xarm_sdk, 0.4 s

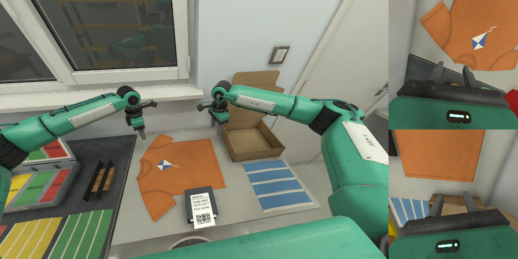R 612 -199 186, 0 0 -100, 97 26 0, 50. L 640 177 177, 0 0 -100, -97 -26 0, 50. Base. Camera 138 -12 646, 72 -11 -69, -15 -99 0
right.set_servo_cartesian([611.9, -199.2, 186.0, -179.8, 0.0, 105.2])
right.set_gripper_position(390)
left.set_servo_cartesian([639.9, 177.2, 177.4, 179.9, 0.1, -74.9])
left.set_gripper_position(386)
base.move(0.0, 0.0, 0.0)

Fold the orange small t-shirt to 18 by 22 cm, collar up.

right.set_servo_cartesian([622.7, -192.5, 140.4, -179.8, 0.3, 90.1])
left.set_servo_cartesian([636.3, 188.5, 130.3, 179.8, 0.0, -89.5])
